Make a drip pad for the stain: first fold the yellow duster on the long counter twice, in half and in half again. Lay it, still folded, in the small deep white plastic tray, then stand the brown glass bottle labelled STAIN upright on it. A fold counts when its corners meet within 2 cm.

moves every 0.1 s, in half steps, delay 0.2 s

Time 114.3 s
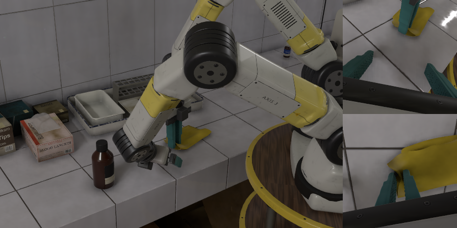C528 R503707586503600504566495575016e550565579 L493701558526565572594500465107e519586480

R508504506501500498494
R509504508501500498494
R508506506
R508506506500500500500
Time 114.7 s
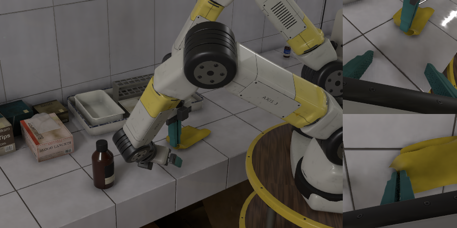C528 R504707587504600505566494575004e550565579 L493701558526565572594500465107e519586480

R508504506
hold
hold
hold
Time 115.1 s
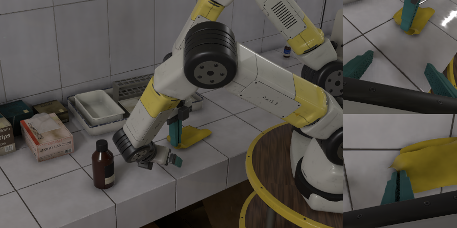C528 R505707587504600504566494575004e550564579 L493701558526565572594500465107e519586480

R506488505
R510478507502502499500
R510470507
R508470506499502498500
R506480505
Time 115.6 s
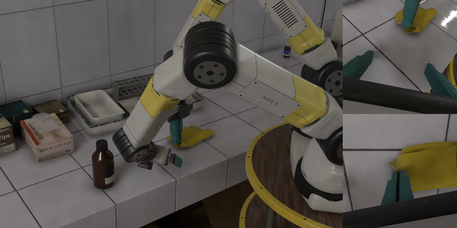C528 R506704588504600505567493574003e553562579 L493701558526565572594500465107e519586480

R502492501
hold
hold
R507488504499504502500
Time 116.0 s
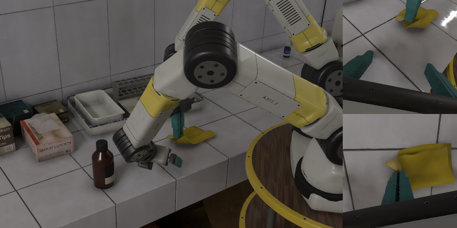C528 R506700589505600505567493574003e555561580 L493701558526565572594500465107e519586480

R511478509497508505500
R517472514494510508500
R520472517493510510500
R523474521489506513500
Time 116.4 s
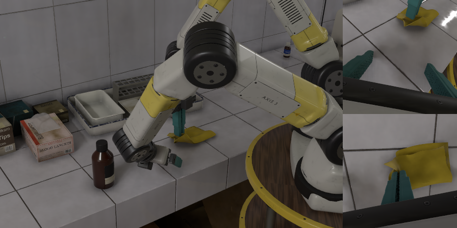C528 R508697590503600503570496571003e560557582 L493701558526565572594500465107e519586480

R525480522487502514500
R523486521487500512500
R519490515488500510500
R513494509
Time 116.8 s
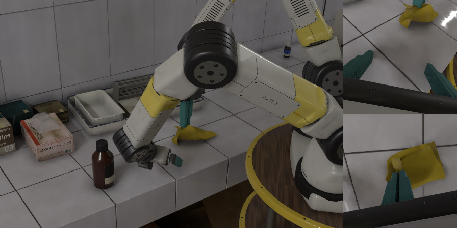C528 R512692595493600495573509568003e570553592 L493701558526565572594500465107e519586480

hold
hold
hold
hold
